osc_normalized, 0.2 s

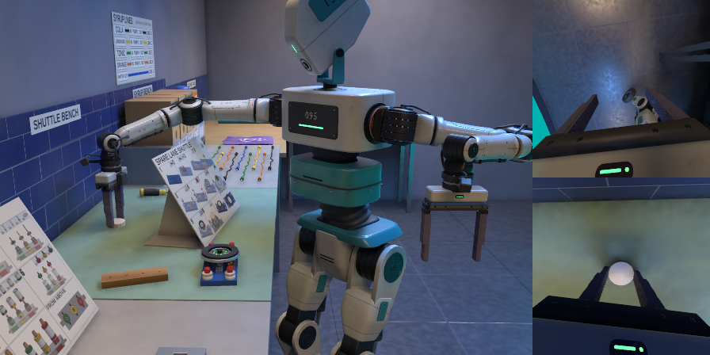R 559 -496 22, 0 0 -100, -79 -61 0, 58. L 157 477 88, 0 0 -100, 75 -66 0, 111. Base. Camera 1224 1055 565, -63 -74 -24, -76 65 -1

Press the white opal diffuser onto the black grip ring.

[0.000, 0.000, 0.000, 0.000, 0.000, 0.000, 0.25, 0.000, 0.000, 0.000, 0.000, 0.000, 0.000, -0.73, 0.000, 0.000, 0.000]
